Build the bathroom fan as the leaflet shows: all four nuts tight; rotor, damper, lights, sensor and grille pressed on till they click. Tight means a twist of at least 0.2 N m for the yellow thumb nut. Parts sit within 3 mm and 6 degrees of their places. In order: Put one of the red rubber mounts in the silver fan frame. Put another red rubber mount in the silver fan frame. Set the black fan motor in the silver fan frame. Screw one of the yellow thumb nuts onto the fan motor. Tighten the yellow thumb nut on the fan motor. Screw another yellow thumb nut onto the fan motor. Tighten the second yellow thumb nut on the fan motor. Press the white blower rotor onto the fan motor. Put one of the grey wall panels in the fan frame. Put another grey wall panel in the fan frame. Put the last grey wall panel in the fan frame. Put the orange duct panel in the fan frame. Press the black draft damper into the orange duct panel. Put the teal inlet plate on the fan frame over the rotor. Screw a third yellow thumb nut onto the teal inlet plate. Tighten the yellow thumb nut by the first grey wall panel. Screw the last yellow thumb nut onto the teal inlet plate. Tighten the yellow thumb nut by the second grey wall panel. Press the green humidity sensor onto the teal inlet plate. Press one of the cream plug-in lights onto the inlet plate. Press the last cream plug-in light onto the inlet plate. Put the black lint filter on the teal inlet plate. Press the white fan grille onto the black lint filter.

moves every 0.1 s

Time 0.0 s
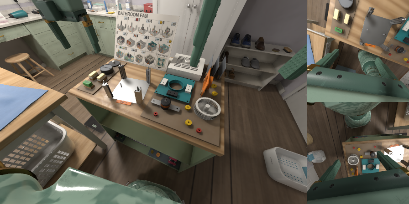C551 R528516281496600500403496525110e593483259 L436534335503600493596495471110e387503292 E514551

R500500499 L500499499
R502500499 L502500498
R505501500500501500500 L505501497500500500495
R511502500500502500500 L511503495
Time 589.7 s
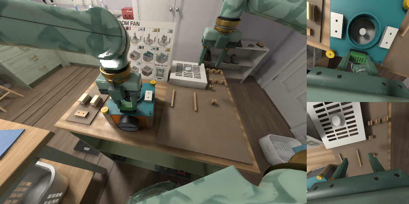C550 R557555352504600500598496478060e607515301 L475567300503600493599496488043e413496272 E483550

L500498500500500500514
L500498500500500500513
L500497500
L500493500
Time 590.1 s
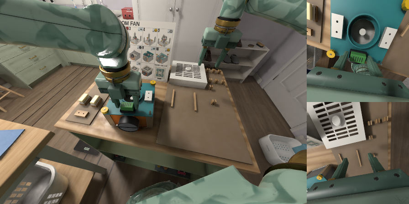C550 R557555352504600500598496478060e607515301 L474567300503600493599496488056e413496272 E483550

L499486500
L495481502
L484483508500501500503
L473489514500502500495
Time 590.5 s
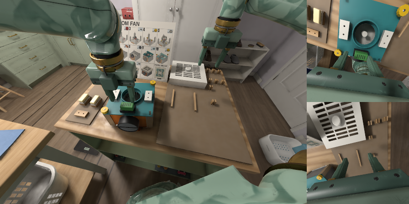C550 R557555352504600500598496478060e607515301 L470560302503600493599496487059e411493269 E483550

L465496519500503500500
L462500522500503500489
L461502523500503500500
L460503523500503501497
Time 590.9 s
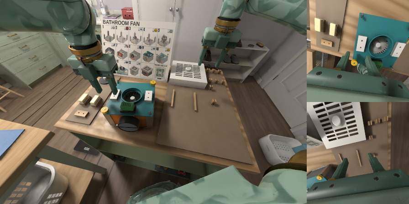C550 R557555352504600500598496478060e607515301 L454560312504600493598495483045e402498267 E483550

L460504522500503501500
L462505521501503500497
L462504521501503500500
L461505521500503501500
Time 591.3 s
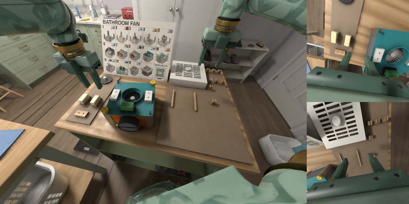C550 R557555352504600500598496478060e607515301 L437562321503600493598495478042e397504266 E483550

L468516517500502501500
L476528512
L486534506501501500500
L493535502501501500503e495517502
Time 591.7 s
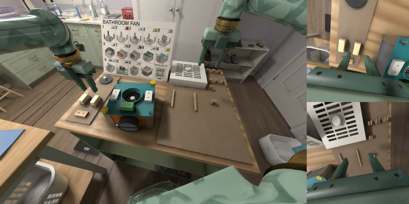C550 R557555352504600500598496478060e607515301 L428573325503600492597495476044e393512267 E483550

L497531500
L498525500501500501495
L498518499
L499510499500500500500
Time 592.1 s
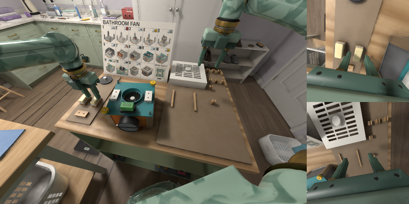C550 R557556352504600500598496478060e607515301 L427584326502600493597496476040e392518268 E483550

hold
hold
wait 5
L500500500
L500501500
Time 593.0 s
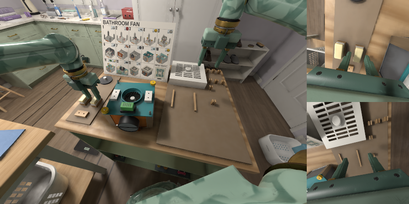C550 R557556352504600500598496478060e607515301 L427584326502600493597496476040e392518268 E483550

L501502499
L501504499
L500507499
L500509499
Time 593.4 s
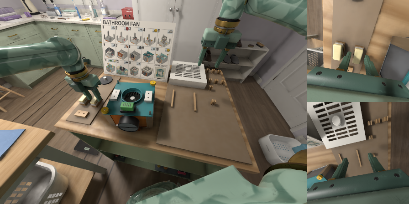C550 R557556352504600500598496478060e607515301 L427586326502600493597496476040e392519269 E483550

L500508499
L500506499
L500504499
L500502499
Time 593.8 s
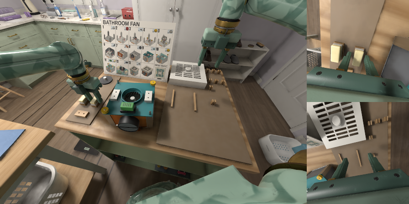C550 R557556352504600500598496478060e607515301 L427589326502600493597496476040e392521269 E483550

hold
hold
L500500499500500500460
hold
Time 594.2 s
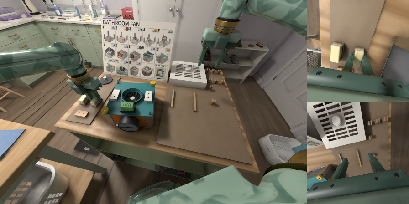C550 R557556352504600500598496478060e607515301 L427589326502600493597496476023e392521269 E483550

hold
L500500500
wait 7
L500499499
L500498499
L500495499
L500493500
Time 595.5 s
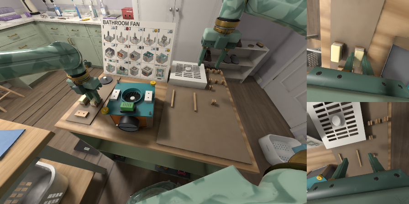C550 R557556352504600500598496478060e607515301 L427589325502600493597496476023e392521269 E483550

L500492500
L499491500
L499491499
L500491499
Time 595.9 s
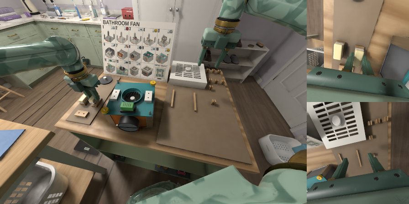C550 R557556352504600500598496478060e607515301 L427585326502600493597496476023e392519268 E483550

L500486499
L500479499
L499470500
L500463500
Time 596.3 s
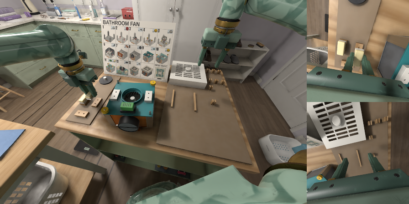C550 R557556352504600500598496478060e607515301 L427579325502600493597496476023e392515267 E483550

L503458500
L507458500
L518466498500498500500
L530477495
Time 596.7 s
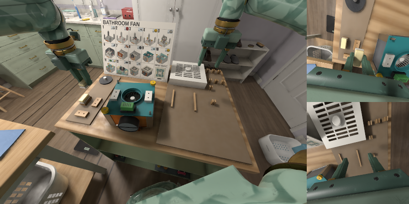C550 R557556352504600500598496478060e607515301 L430561325503600493597496477023e396506267 E483550

L539488493500498500500
L543495493500497500500
L544498493500497500500
L544499493500497500500
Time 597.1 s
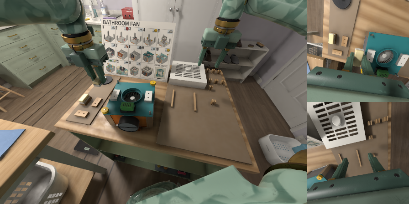C550 R557556352504600500598496478060e607515301 L448558323502600493598497481023e404501270 E483550

L545499492500498499500
L545499492500498499500
L544499493500498500500
L543499493500497500500
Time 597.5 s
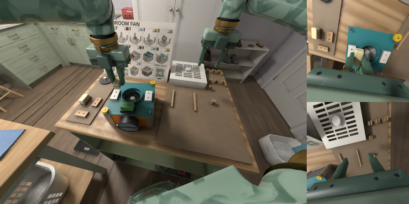C550 R557556352504600500598496478060e607515301 L467557320502600493599497484023e416498274 E483550

L543499493500497499500e531493506
L541499494500498499500
L539501494500498500500
L536503494500498500500
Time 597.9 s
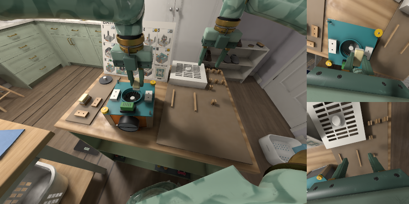C550 R557555352504600500598496478060e607515301 L485557317503600493599496488023e429496277 E483550

L525510495
L514517497501499499500
L505516498
L502510498500500500500
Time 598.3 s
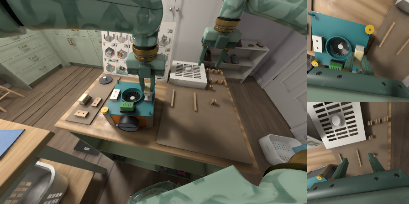C550 R557555352504600500598496478060e607515301 L492562316503600493599496490023e434498278 E483550

L500504499
hold
hold
hold
hold
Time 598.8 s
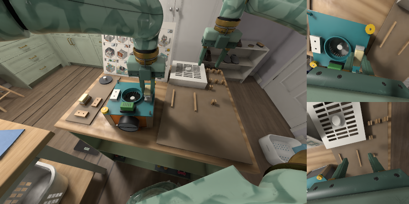C550 R557555352504600500598496478060e607515301 L492564316503600493599496490023e434499279 E483550

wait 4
L501500499500500499500
L501501499500500498500
L501501499500500497500
L501501499
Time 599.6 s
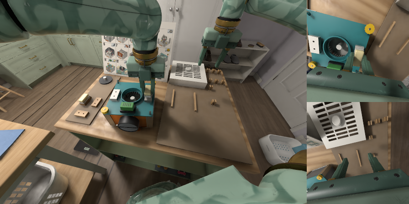C550 R557555352504600500598496478060e607515301 L492564316505600493599494490023e433499279 E483550

L501501499
hold
hold
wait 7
L500500498
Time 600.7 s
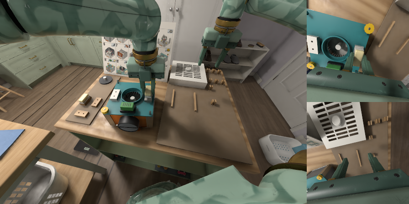C550 R557555352504600500598496478060e607515301 L493565316506600493599493490023e433500279 E483550

hold
L500501499
L499501500
L500502500
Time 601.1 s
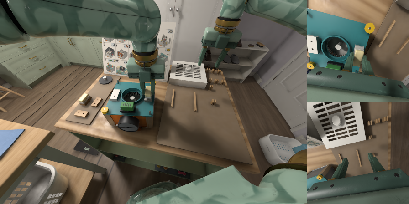C550 R557555352504600500598496478060e607515301 L493565315506600493599493490023e433500279 E483550

L500503500
L499503499
hold
L499502499
hold
L500501499500500500500
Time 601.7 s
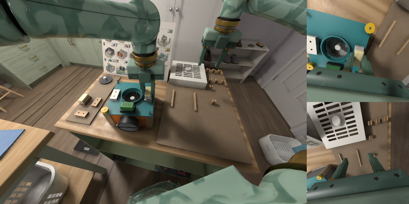C550 R557555352504600500598496478060e607515301 L492566315506600493599493490023e432500279 E483550

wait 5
L499500500
L499499501
hold
L500500500
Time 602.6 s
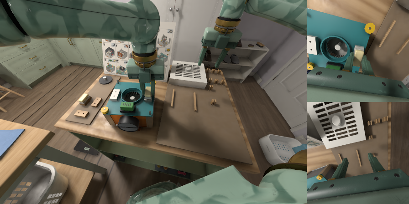C550 R557555352504600500598496478060e607515301 L492566315507599493599493490023e432500279 E483550

L500501500
hold
L500502501
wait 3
L500501500
hold
hold
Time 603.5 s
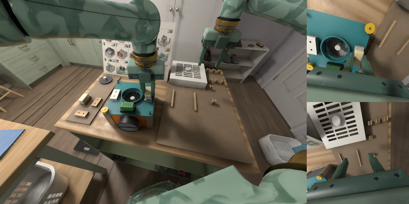C550 R557555352504600500598496478060e607515301 L493566316506600493599493490023e433501280 E483550

hold
hold
L500501501
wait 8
L500501500
hold
hold
L500502500
L500503500
L500504500
L500505500
L500505500
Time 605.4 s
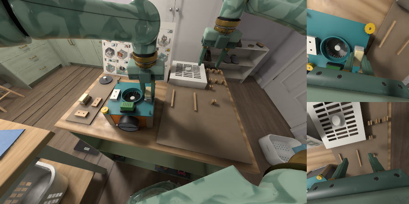C550 R557555352504600500598496478060e607515301 L493567316506600493599493490023e433501280 E483550

hold
hold
hold
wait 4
L500504500
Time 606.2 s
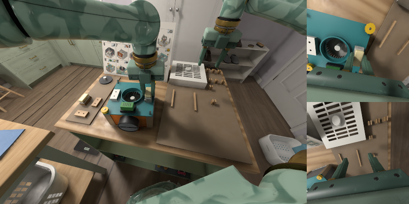C550 R557555352504600500598496478060e607515301 L493567316506600493599493490023e433501280 E483550

L500505500
L500506500
L500506500
L500506500
L500507499
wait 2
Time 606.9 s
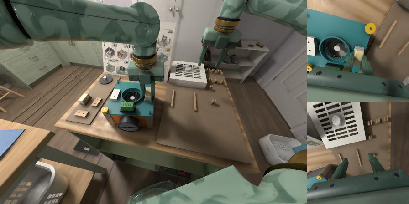C550 R557555352504600500598496478060e607515301 L493568316507600493599493490023e433501280 E483550

hold
hold
hold
hold
hold
hold
L500508499
L500509499
L500510499
L500512499
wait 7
L500509499
L500507499
L500505499
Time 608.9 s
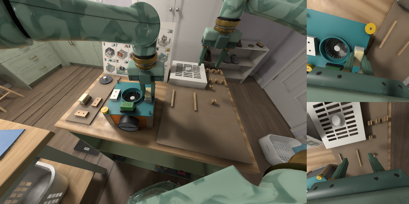C550 R557555352504600500598496478060e607515301 L493568316506600493599493490023e433501280 E483550

L500502498
L500501499
L500499499
L500498499
L500497499
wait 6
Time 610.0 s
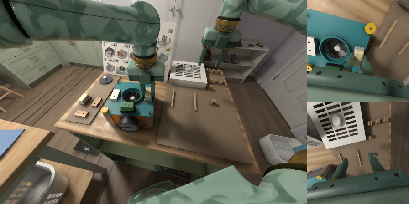C550 R557555352504600500598496478060e607515301 L493568315506600493599493490023e432501280 E483550

hold
L500498499500500500515
L500499499
hold
hold
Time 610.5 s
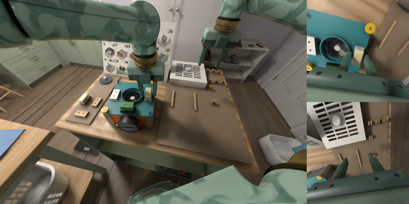C550 R557555352504600500598496478060e607515301 L493567316506600493599493490038e432501280 E483550

hold
hold
hold
hold
L500497499
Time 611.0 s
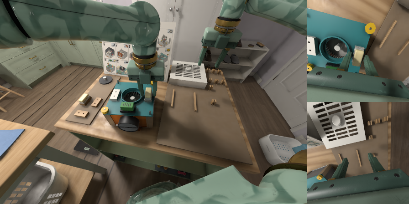C550 R557555352504600500598496478060e607515301 L493567315506600493599493490038e433501280 E483550

L500493499
L499485499
L496479499
L487477501
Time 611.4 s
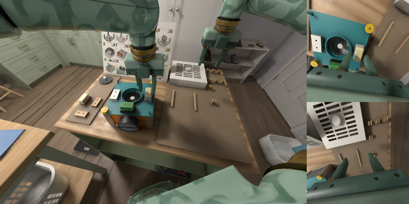C550 R557555352504600500598496478060e607515301 L492562315506600493599493490038e432498278 E483550

L477479503500501500500
L466487505500502500500
L460495506500503501500
L457500507500503501500e472501493
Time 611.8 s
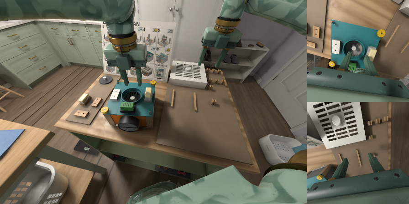C550 R557555352504600500598496478060e607515301 L479556318506600493599493487038e423497276 E483550

L457501507500503501504
L457501507500503501500
L456502506500503501497
L456502506500502501500
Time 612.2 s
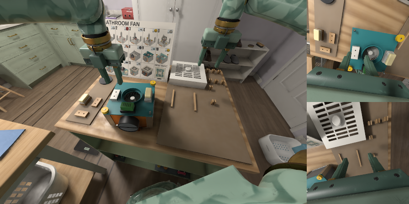C550 R557556352504600500598496478060e607515301 L458557321505600493598494482039e410499272 E483550

L455502507500502501500
L456501507500503501500
L457501506500503501500
L458503505500503501500
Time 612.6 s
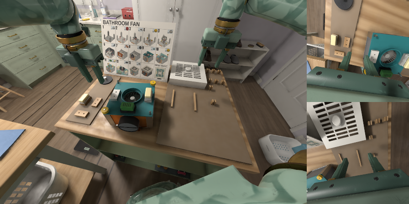C550 R557556352504600500598496478060e607515301 L439558324504600493597495478039e401502268 E483550

L457507505500502501500
L460514505500501501500
L464520505500501501500
L467525506
